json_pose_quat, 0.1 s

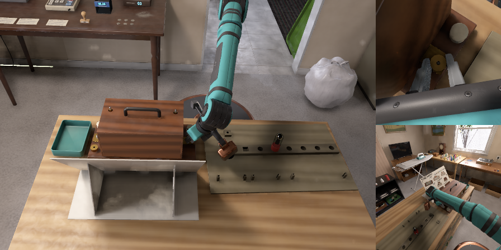R 535 -218 44, -35 -28 -89, -63 78 0, 27. Camera 1329 -368 954, -68 11 -72, 11 99 5
{"arm": {"position": [0.535, -0.218, 0.044], "rotation": [0.219, 0.326, -0.917, 0.077], "gripper": 0.027}}

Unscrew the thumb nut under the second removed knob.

{"arm": {"rotation": [0.211, 0.408, -0.883, 0.096], "gripper": 0.019}}
